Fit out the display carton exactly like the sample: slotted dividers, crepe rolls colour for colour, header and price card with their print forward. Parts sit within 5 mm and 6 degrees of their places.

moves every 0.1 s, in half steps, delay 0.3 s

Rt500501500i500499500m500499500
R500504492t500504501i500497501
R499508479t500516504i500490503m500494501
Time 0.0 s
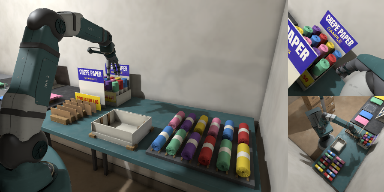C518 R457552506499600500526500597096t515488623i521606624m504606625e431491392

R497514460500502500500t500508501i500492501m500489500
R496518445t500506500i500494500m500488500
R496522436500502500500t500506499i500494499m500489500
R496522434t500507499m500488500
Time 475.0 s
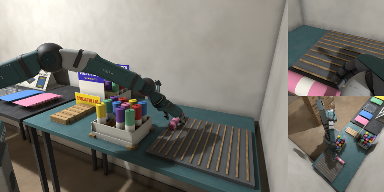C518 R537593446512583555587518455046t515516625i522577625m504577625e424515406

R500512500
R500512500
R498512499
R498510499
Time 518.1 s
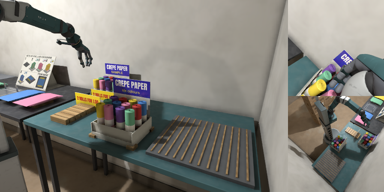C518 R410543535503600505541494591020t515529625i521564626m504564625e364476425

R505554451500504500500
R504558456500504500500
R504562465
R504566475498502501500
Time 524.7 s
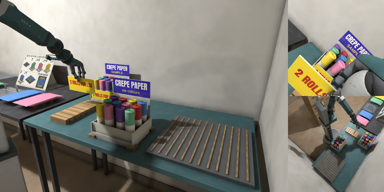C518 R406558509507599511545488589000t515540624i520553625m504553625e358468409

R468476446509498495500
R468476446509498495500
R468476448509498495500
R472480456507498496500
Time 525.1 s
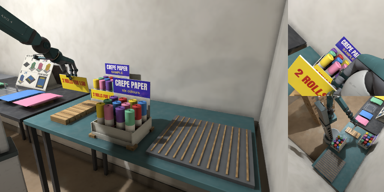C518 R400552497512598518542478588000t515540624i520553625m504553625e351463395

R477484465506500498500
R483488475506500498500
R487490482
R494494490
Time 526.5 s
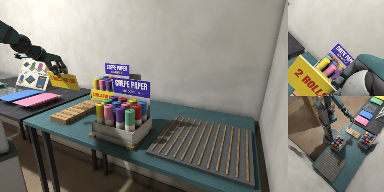C518 R392546483516595526540469586000t515540624i520553625m504553625e341463374

B447500491
B440501490
B435501490
B432501490
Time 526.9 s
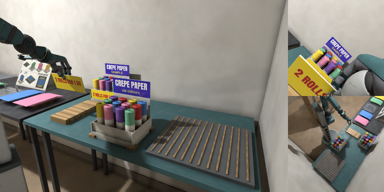C518 R405546471516595526542469586000t515540624i520553625m504553625e350463364

B430501490
B430501490
B431501490
B434501490
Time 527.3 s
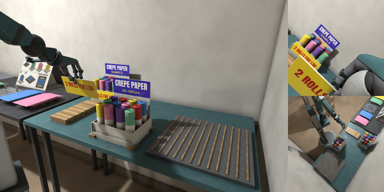C518 R427546450517595526544469584000t515540624i520553625m504553625e368463345

B438500491
B444500493
B452500492
B461500493
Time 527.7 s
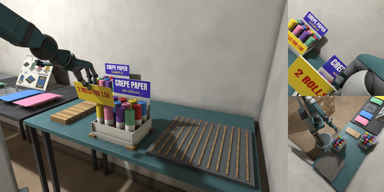C518 R449546426518595525547469583000t515540624i520553625m504553625e387463324

B471500495
B481500497
hold
hold
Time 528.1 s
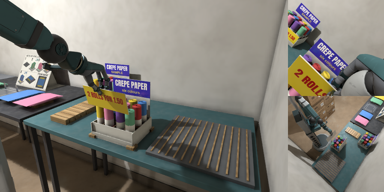C518 R463546411518595525549469582000t515540624i520553625m504553625e400463308

hold
R500500500
hold
hold
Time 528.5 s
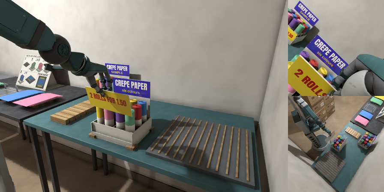C518 R465546408518595525549469582000t515540624i520553625m504553625e403463304

R497510503
R495520506500498500500
R490532510501496499500
R488540516501494499500
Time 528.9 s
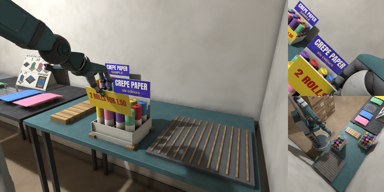C518 R465546408518595525549469582000t515540624i520553625m504553625e403463304

R485550519501494499500
R485558522501494499500
R487562523501494499500
R488562519
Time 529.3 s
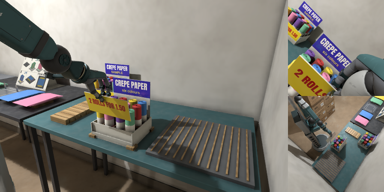C518 R463553411518595526546468583000t515540624i520553625m504553625e406463308

R492564514500498500500
R495562512500498500500
R499558510
R500550506
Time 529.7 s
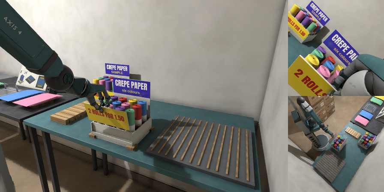C518 R461566415518595527543468584000t515540624i520553625m504553625e412463319

R500536503
R500524503
R500512503
hold
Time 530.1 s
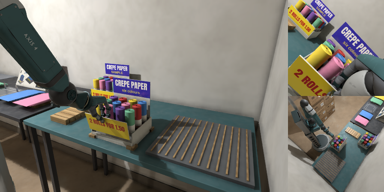C518 R461578417517595527542468585000t514540624i520553625m504553625e418465330

hold
hold
R501500501
R503500503
R505500507
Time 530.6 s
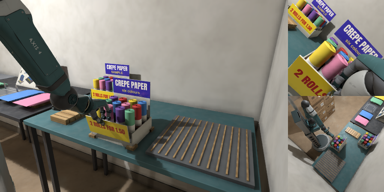C518 R461580417517595527542468585000t514540624i520553625m504553625e420466334

R506500508501502501500
R506502508
R505502507
R505502507
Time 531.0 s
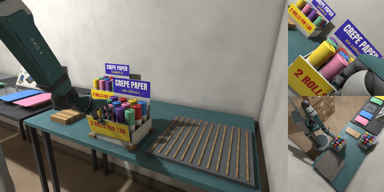C518 R461580418517595527542468585000t514540624i520553625m504553625e420466334

R505502507501500499500
R505502507504500498500
R503502506506500497500
R502502504
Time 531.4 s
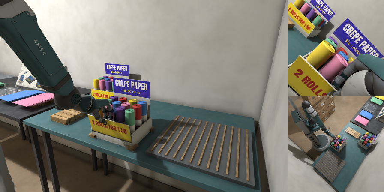C518 R462581420517594528543467584000t514540624i520553625m504553625e421467336

R501502501
hold
hold
hold
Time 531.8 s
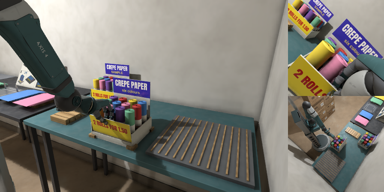C518 R463581421519593530542465583000t514540624i520553625m504553625e422467338

R499500501503500500500
R500502503504500498500
R500502503506500497500
R499502501506500497500
R499504501506500497500
R500504503506500497500
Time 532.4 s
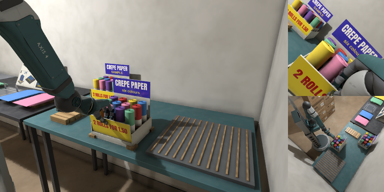C518 R463581421519593532542463583000t514540624i520553625m504553626e422468338

R500506503506500497500
R500506503506500497500
R500506503506500497500
R500506503506500497500t501515495m501494497
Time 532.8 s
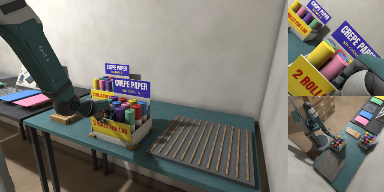C518 R463582422521591535541459581000t514541624i520553625m504554626e423469340

R501508501504500498500
R501506501504500498500
R501504501
hold
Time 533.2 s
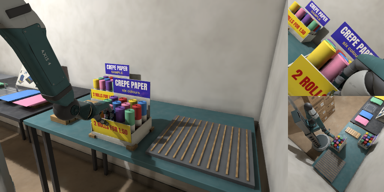C518 R463583422523589539541455580000t514541624i520553626m504554626e425470343

hold
hold
R500502500501500499500
R500504500504500498500
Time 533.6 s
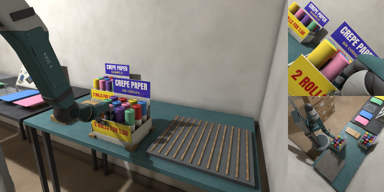C518 R463584422523589540540454579000t514541624i520553626m504554626e425471344

R499506501504500498500
R499508501503500497500
R500506503503500497500
R501506501503500497500
R501506501
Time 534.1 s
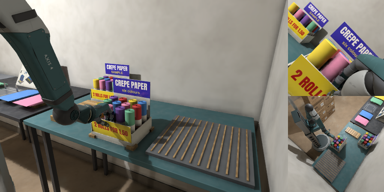C518 R463585422524588542540452578000t514541624i520553626m504554626e426471346

R499506501503500500500
R499506501503500500500
R501506501
R501506501501500499500
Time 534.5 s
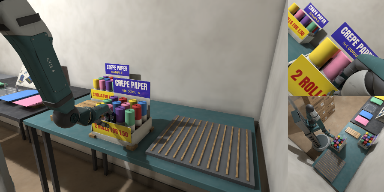C518 R464586423525587543539450578000t514541624i520553626m504554626e427472348

Ri500487495m500493496
hold
hold
Rt501507498i500493498m500496498
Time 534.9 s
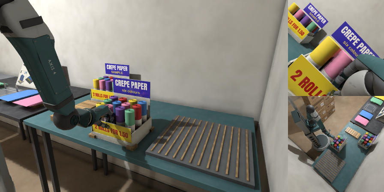C518 R464587423526586544539449577000t514541624i520554626m504554626e428473349

R500500500t499500500i499500500m501500500
Rt500498500i499502500m501502500
Rt500496500i500505500m500504500
Ri499503499
Rt500497500
Rt500499500i500501500
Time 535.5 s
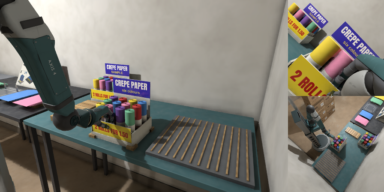C518 R464587423526586544539449577002t514539624i520556626m504556626e428473349

Rm500500499
Rt501500500i501500500
hold
R500496500
R500488500
R500478500
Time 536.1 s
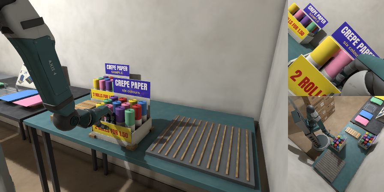C518 R464587423526586544539449577007t515536624i521558626m504558625e428473349

R500474500
R499472499
R497472497
R496472496499500501500
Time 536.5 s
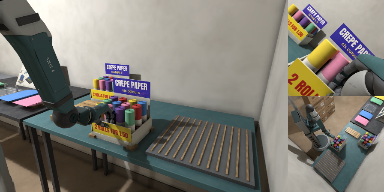C518 R464584423526586544539449577007t515536624i521558626m504558625e427472347

R494474492496500502500
R492476485494500503500
R489476476494500503500
R488474475494500503500
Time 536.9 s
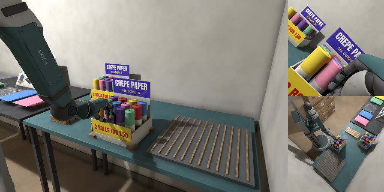C518 R463578422525586544539450577007t515536624i521558626m504558625e424469341

R491472478492500503500
R491468481490500505500
R492464485489500506500
R494462486489500506500
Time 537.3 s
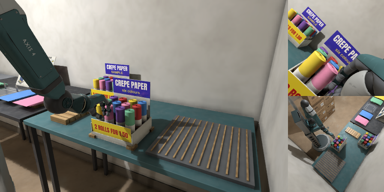C518 R461573417523589540540454579007t515536624i521558626m504558625e419465332

R494464489489500506500
R495468490492500506500
R495472493493500505500
R497478494494500503500
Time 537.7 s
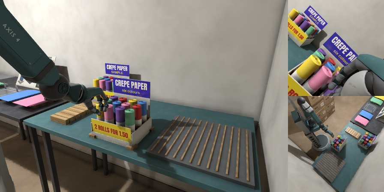C518 R459566414520592533542461582007t515536624i521558626m504558625e413463320

R498484496494500503500
R500490497
R499496499
hold
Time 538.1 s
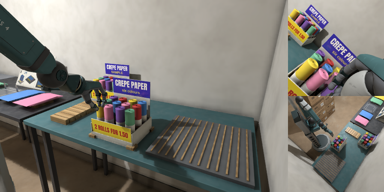C518 R458561412517594529543467584007t515536624i521558626m504558625e409462313

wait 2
Rt504501500i501505501
Rt527511497i502528502m500512504
Rt545528484i504557492m500541506
Rt545544469i504566481m500579489
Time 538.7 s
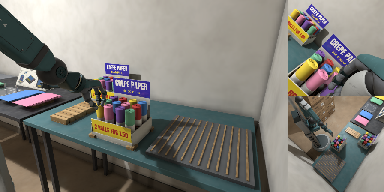C518 R458560412517595528543468584007t515536624i521558626m504558625e408462312

Rt522552458i503554474m501578475
Rt499544462i502529481m501553472
Rt491527476i501513489
Rt494510491i501503497m500505495
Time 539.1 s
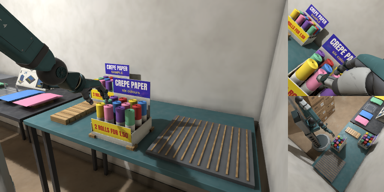C518 R458560412517595528543468584030t559559612i524610621m504599631e408462312

Rt496497505i501494506m500475517
Rt492488515i502482514m500420517
Rt484482518i502477516m501394479
Rt477482514i502483511m501418442
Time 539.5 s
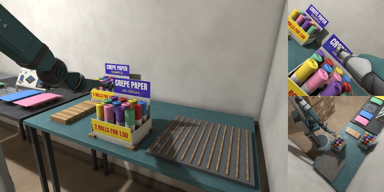C518 R458560412517595528543468584028t560602574i526639602m504651604e408462312

Rt481488506i501491505
Rt488493502i500492504
Rt495497500m500501492
Rt499498500
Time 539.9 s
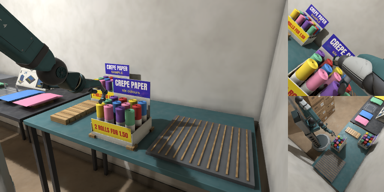C518 R458560412517595528543468584000t544586593i529618618m505544594e408462312

R503500503497500500500
R507504504494502503500
R512510505490502507500t500499500
R513514507488504508500
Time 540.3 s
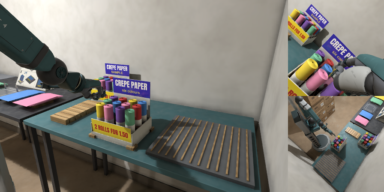C518 R458560412517595528543468584000t532579594i529610621m505540564e408462312

R516514506486504509500
R517514508485504510500
R517514508485504510500
R517514508486504509500
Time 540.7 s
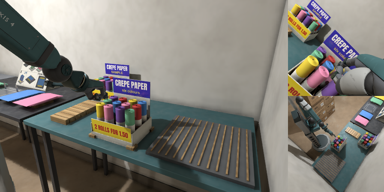C518 R460562413513597521546475585000t533578594i529610622m505541564e410462315

R516512506488504508500
R513510504490502507500
R509506502493502505500
hold
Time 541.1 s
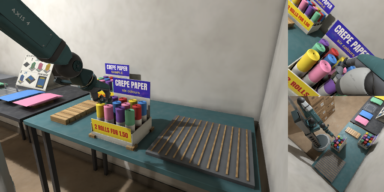C518 R463565414507599511549487586000t532578594i529610622m505541564e413463321

hold
hold
R500504500
R500508500
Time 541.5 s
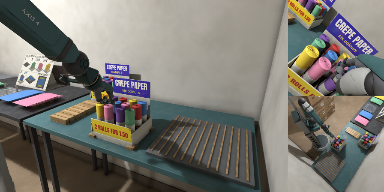C518 R464566414503600505551494586000t532578594i529610622m505541564e415463324

R500512500
R501512501
R501510501
R500508500
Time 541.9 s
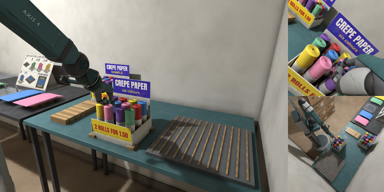C518 R464567414503600505551494586000t532578594i529610622m505541564e415464324

R500510500
R500512500
R500512500
R500508500
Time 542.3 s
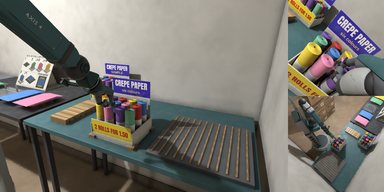C518 R465569414503600505551494586000t532578594i529610622m505541564e416464326

hold
hold
hold
R499500501
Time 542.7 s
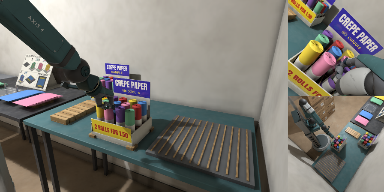C518 R465572414503600505551494586000t532578594i529610622m505541564e417464327

hold
R497500503
hold
R497500500
R497500500
R496500502
R496500502500500500500
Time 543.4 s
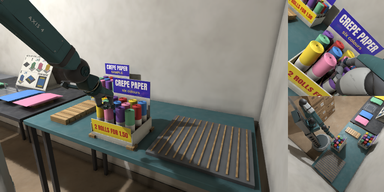C518 R464572415503600506551494586000t532578594i529610622m505541564e417464327

hold
R497500500
hold
R499500501500500500500
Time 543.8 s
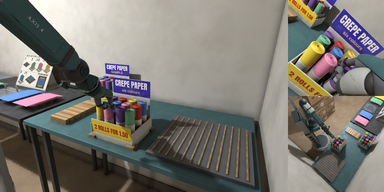C518 R464572415503600506551494586000t532578594i529610622m505541564e417464327

R499500501
hold
hold
hold
R501500499
